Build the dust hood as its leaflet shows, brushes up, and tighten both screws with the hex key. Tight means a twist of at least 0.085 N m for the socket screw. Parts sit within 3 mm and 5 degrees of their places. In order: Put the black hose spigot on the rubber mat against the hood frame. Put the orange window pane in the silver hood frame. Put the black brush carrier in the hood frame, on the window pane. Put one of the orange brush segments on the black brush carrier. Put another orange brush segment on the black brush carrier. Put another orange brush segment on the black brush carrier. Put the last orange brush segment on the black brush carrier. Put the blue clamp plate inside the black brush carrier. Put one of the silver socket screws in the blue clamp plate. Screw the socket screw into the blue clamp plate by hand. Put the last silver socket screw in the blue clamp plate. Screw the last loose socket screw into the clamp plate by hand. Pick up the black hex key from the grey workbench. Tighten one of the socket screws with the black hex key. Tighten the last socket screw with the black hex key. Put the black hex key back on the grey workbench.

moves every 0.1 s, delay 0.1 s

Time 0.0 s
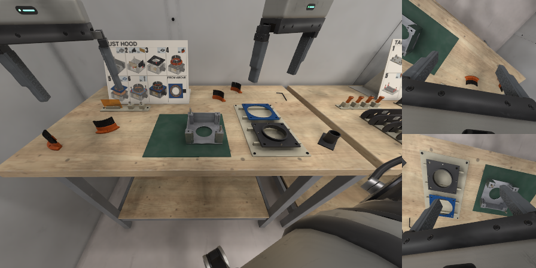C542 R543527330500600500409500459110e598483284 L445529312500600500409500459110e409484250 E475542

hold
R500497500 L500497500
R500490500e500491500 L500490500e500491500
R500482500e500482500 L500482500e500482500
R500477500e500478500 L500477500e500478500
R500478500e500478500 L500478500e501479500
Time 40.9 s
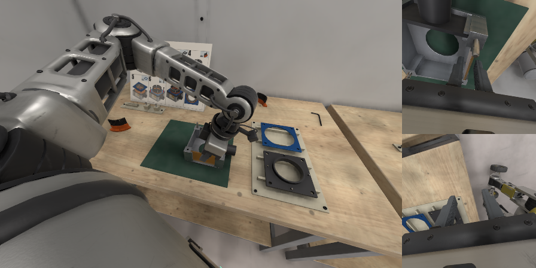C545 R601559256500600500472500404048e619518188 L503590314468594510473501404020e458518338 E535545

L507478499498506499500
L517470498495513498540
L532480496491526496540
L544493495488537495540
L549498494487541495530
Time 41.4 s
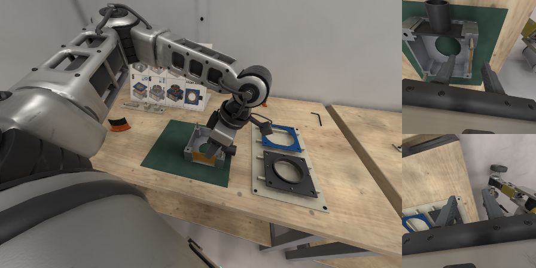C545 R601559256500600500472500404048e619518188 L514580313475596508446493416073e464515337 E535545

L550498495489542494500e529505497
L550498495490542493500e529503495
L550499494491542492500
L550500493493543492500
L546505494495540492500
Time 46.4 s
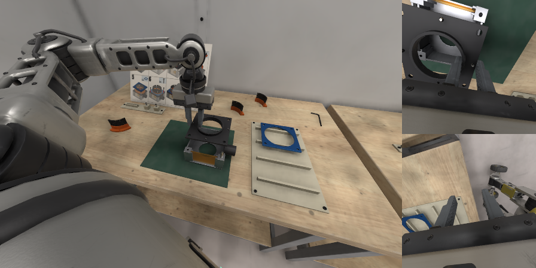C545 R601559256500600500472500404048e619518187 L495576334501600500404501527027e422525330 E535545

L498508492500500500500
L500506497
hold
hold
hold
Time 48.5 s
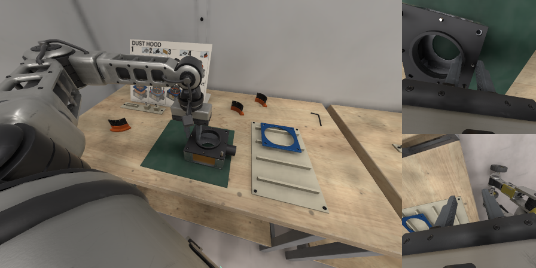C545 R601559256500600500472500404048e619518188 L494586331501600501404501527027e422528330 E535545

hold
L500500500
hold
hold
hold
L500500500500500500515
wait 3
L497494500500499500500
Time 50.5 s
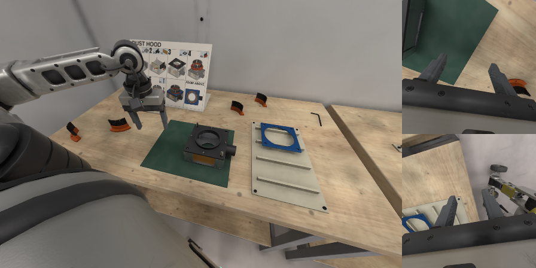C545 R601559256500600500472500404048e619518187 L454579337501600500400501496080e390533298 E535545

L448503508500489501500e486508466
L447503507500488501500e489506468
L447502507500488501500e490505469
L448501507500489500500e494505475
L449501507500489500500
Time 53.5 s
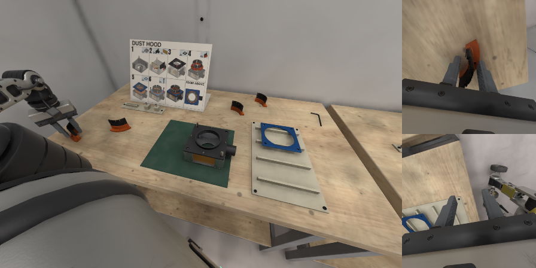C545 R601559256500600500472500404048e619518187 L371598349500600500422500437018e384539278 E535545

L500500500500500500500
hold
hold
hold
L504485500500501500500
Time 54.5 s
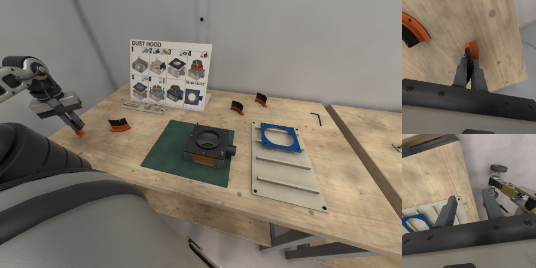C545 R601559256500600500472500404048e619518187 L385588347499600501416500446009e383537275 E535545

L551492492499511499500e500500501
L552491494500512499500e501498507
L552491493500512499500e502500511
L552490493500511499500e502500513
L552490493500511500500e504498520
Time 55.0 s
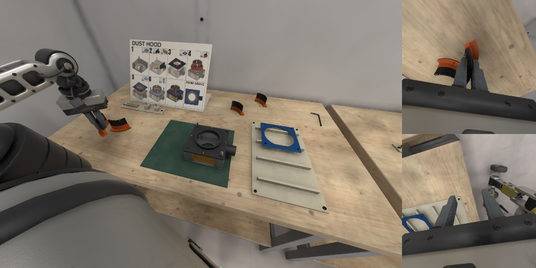C545 R601559256500600500472500404048e619518188 L416583342500600501405500467009e384537278 E535545

L552490493499511500500e504496523
L552491494499511499500e507496528
L551492494500511499500
L551492494500511500500
L550492494500511500500
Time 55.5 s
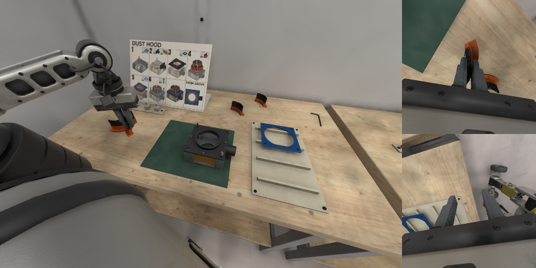C545 R601559256500600500472500404048e619518187 L444578338500600500401500488009e388534294 E535545

L550492493500512499500
L550492492500511499500
L551492493500511500500
L551491495500511500500
L551491494499511499500
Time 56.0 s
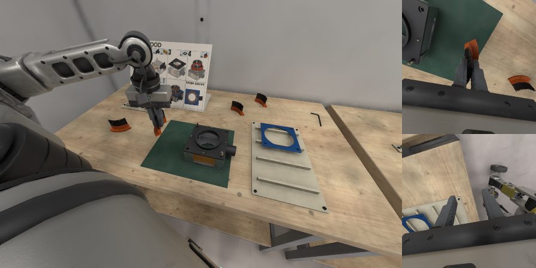C545 R601559256500600500472500404048e619518187 L469574335499600501400499507009e399530311 E535545

L550491492500511499500
L550493492500511499500e543488531
L546498494500510499500e541488525
L529510496500506500500
L510519498500503500500
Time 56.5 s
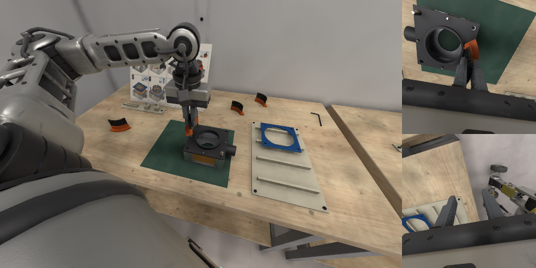C545 R601559256500600500472500404048e619518187 L495572331500600500404500527009e423523331 E535545

L500515500
hold
hold
L500500500
hold
L500502500500499500500
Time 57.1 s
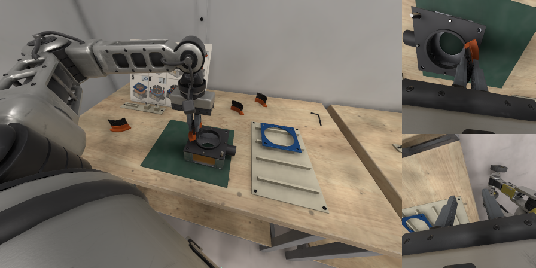C545 R601559256500600500472500404048e619518187 L495576330500600500404500528009e423525331 E535545

L499505500
L499506501500499500500
L499505501500498500500
L499505500
L500505500
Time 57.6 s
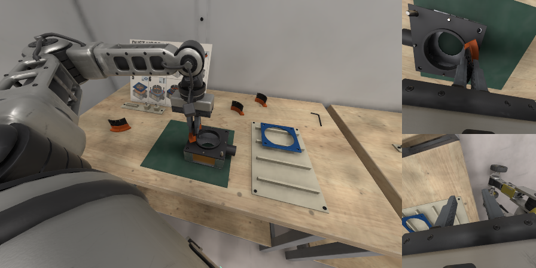C545 R601559256500600500472500404048e619518187 L495579331500600500403500526009e423526331 E535545

L500505500
L500505500
L500506500
L501506500
L501505500
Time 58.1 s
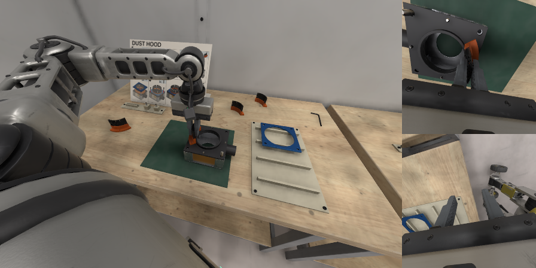C545 R601559256500600500472500404048e619518188 L495582331500600500403500525009e423527331 E535545

hold
hold
L500500500
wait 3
L500500500500500500515
hold
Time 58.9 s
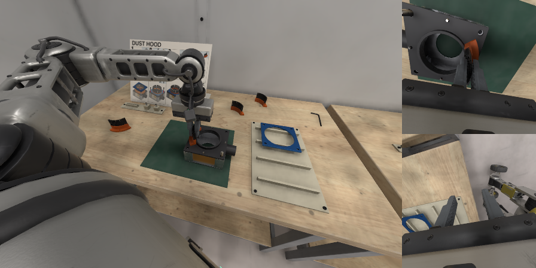C545 R601559256500600500472500404048e619518187 L495582331500600500403500525020e423527331 E535545

hold
hold
L500496500
L501484501
L501472501
L500465500
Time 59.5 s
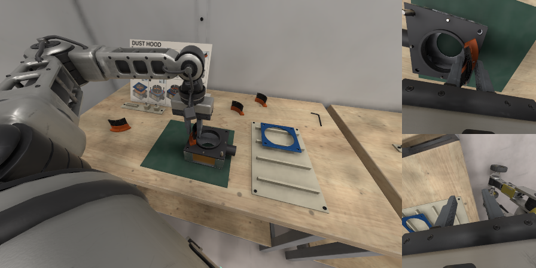C545 R601559256500600500472500404048e619518187 L495579331500600500403500525024e423526331 E535545

L499467500
L500481500
L500495500500500500500
hold
hold
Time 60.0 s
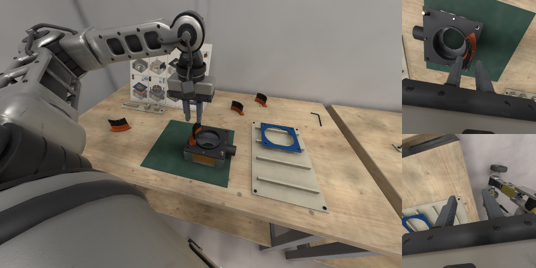C545 R601559256500600500472500404048e619518187 L495566331500600500403500525024e424522331 E535545

B500500501
B500500505
B500500513
B500500522
B500500531
B500500538
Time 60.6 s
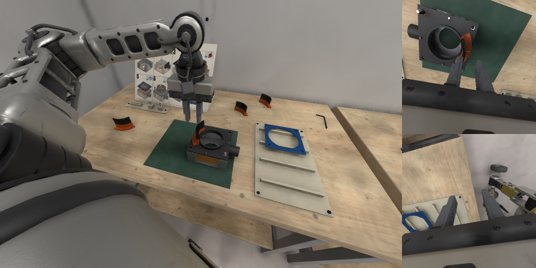C545 R601559256500600500472500404048e620518189 L495567331500600500403500525024e422522330 E535545

R500500501 B500500545
L499500500 B500500552
B500500558
B500500564
R499500500 B500500569
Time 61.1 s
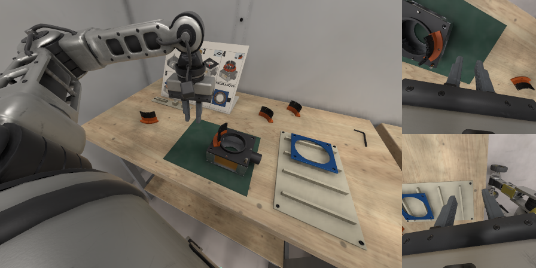C545 R601559256500600500472500404048e620518191 L495567331500600500403500525024e421523329 E535545

B500500573
B500500577
L499500500 B500500579
R500500501 B500500581
B500500582
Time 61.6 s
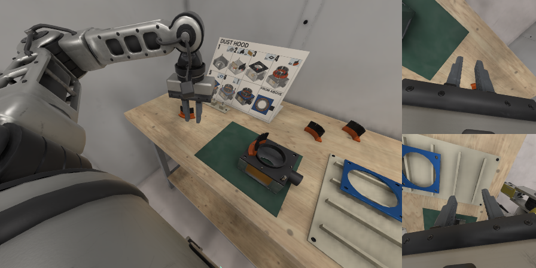C545 R601559257500600500472500404048e620518192 L495567331500600500403500525024e420523328 E535545

B500500582
B500500581
B500500579
B500500576
B500500573
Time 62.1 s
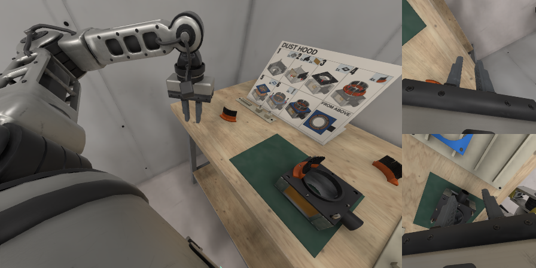C545 R601559257500600500472500404048e620518192 L495567331500600500403500525024e420523328 E535545

B500500569
B500500564
R500500499 L501500500 B500500558
B500500552
B500500545
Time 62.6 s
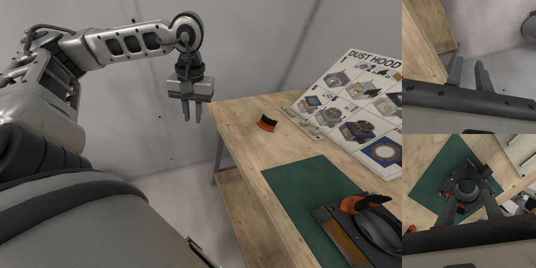C545 R601559257500600500472500404048e619518188 L495567331500600500403500525024e424523330 E535545

B500500538
B500500530
R501500499 B500500522
L501500500 B500500513
hold
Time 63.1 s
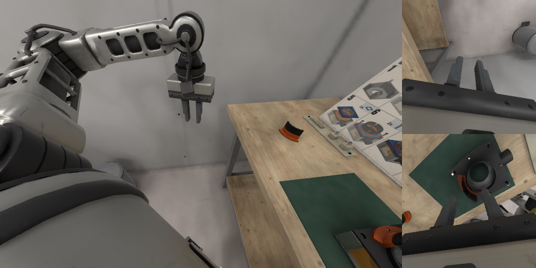C545 R601559256500600500472500404048e619518188 L495567331500600500403500525024e423523330 E535545

L501500500
hold
hold
hold
E494500
E475500
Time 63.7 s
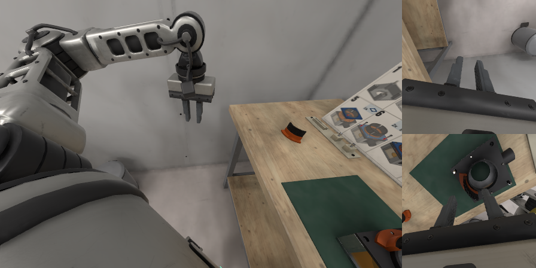C545 R601559257500600500473500404048e619518188 L495567331500600500403500525024e423523330 E535545

E446500
E414500
E385500
E363500
E350500
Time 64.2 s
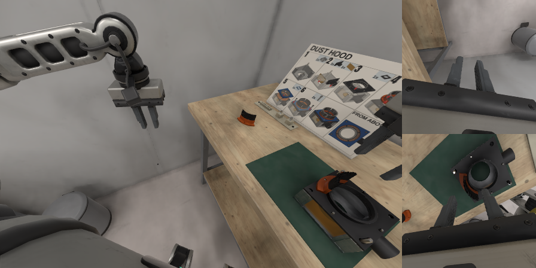C545 R578559299500600500519500402048e625518246 L450567318500600500402500479024e386522285 E508545

E346500
E352499
E368499
E393500
E424500
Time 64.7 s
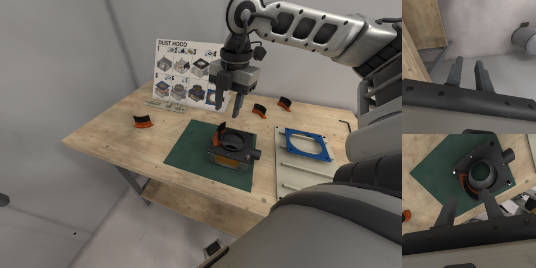C545 R508559334500600500582500442048e579518328 L403567258500600500444500417024e380523191 E464545

hold
hold
hold
hold
hold
hold
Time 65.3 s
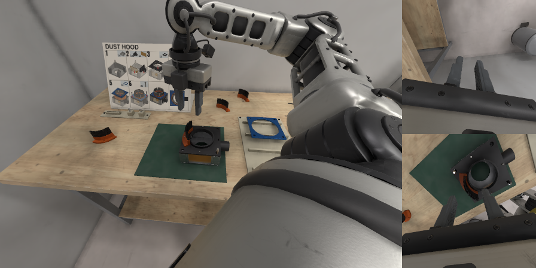C545 R492559334500600500589500455048e563518339 L400567243500600500457500410024e387523173 E456545

hold
R513504517502494501532
R526508534503489502500
R532509541503487502500
R530508541504487502500
R529508540505487502500
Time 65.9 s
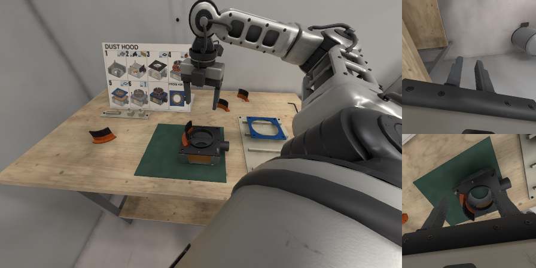C545 R503562348497600503595504470080e573523335 L400567243500600500457500410024e387523173 E456545

R530509541505487501500
R531509541505487501500
R530508540505487501500
R530508539505487501500
R530508539505487501500
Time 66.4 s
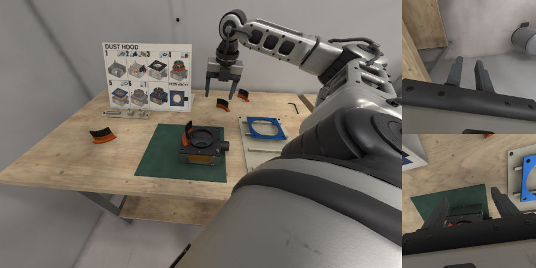C545 R521567372492599511600508497080e586528328 L400567243500600500457500410024e387523173 E456545

R530508540506487500500
R529508540506487500500
R528509540506487500500
R529509540506487500500
R530509540506487500500
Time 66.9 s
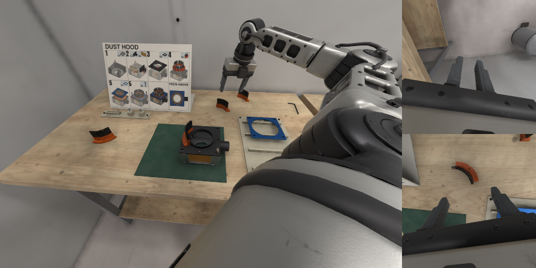C545 R538572393488597519597508522080e588530326 L400567243500600500457500410024e387523173 E456545

R530508540506487500500
R529508539506487499500
R529509540506487499500
R528509540506487499500e481495514 Le501500500
R527510539506488499500
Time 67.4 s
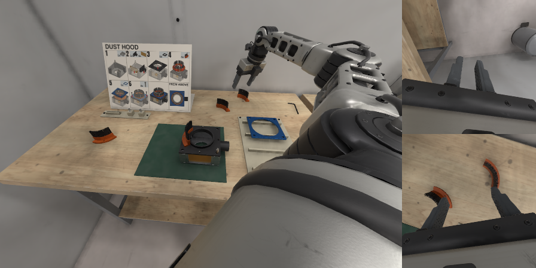C545 R553577413484596524590504543080e583529329 L400567243500600500457500410024e387523173 E456545

R522514532506491499500
R515521521504494499500
R507514511503497500500
R501505504
hold
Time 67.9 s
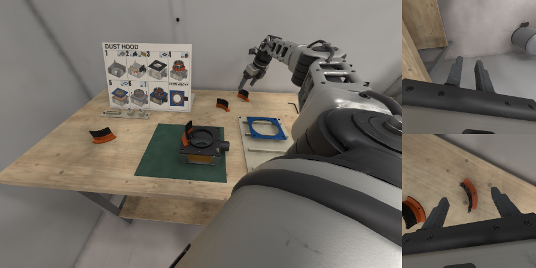C545 R563584424482594529584500554080e572530336 L400567243500600500457500410024e387522173 E456545

hold
hold
hold
R500517498500495500460
R500532495499492500460
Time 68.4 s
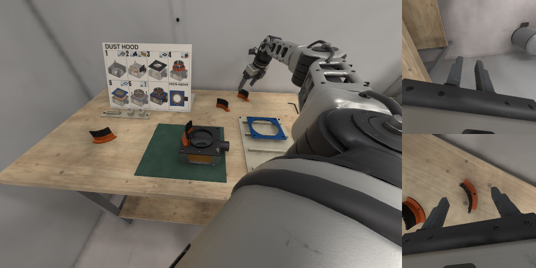C545 R562587424481594529582499557066e572531337 L400567243500600500457500410024e387522173 E456545

R501532497499494500466
R500521499
R500510499
hold
hold
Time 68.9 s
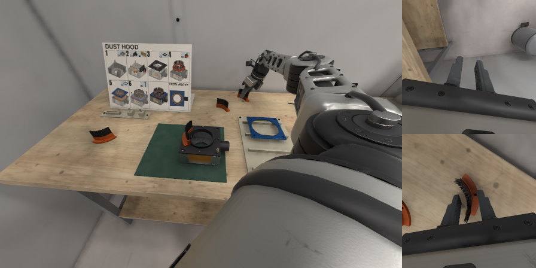C545 R562597423479594527579500561032e570535337 L400567243500600500457500410024e387522173 E456545

R500500500500500500468
hold
hold
hold
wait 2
R500484498
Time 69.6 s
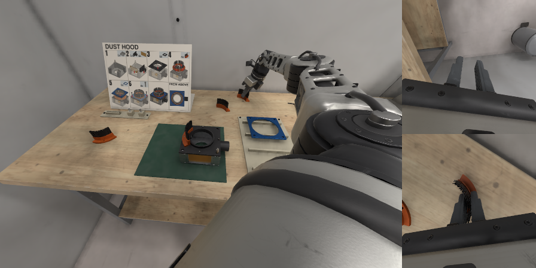C545 R562597423479594527579500561009e570535337 L400567243500600500457500410024e387522173 E456545

R498470494500499500500
R489470482500495500500
R479479471500491499500
R474486464499490499500
R472488460498489500500
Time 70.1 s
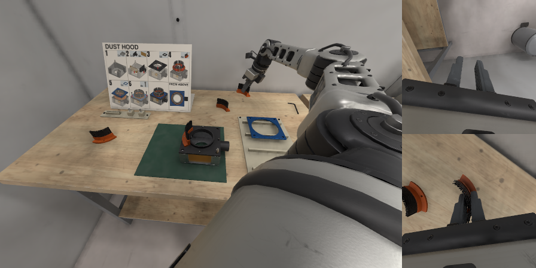C545 R556585414478594525573499568009e585530328 L400567243500600500457500410024e387522173 E456545

R470489459499488500500
R469489459499487500500
R469490458499487500500
R470491458498488500500
R470492457498488500500
